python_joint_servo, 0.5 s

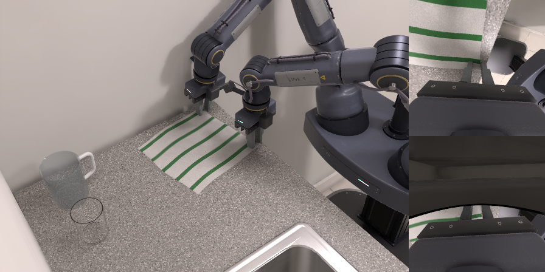R joints 9 17 0 101 -33 60 94, 435 -352 925, 2 -15 -99, -100 -6 -1, 20. L joints -42 53 12 76 -24 70 -18, 400 -157 923, 0 0 -100, -98 -17 0, 20. Torso joints 449. Camera 987 526 1797, -39 -62 -69, -82 57 -5
right.servo_j([0.149, 0.295, -0.007, 1.766, -0.577, 1.053, 1.636])
right.gripper.move(0.020)
left.servo_j([-0.729, 0.919, 0.208, 1.323, -0.412, 1.220, -0.314])
left.gripper.move(0.020)
torso.move(0.449)

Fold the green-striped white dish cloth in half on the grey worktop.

right.servo_j([0.146, 0.314, -0.010, 1.753, -0.582, 1.055, 1.640])
right.gripper.move(0.010)
left.servo_j([-0.725, 0.926, 0.205, 1.321, -0.415, 1.213, -0.318])
left.gripper.move(0.010)
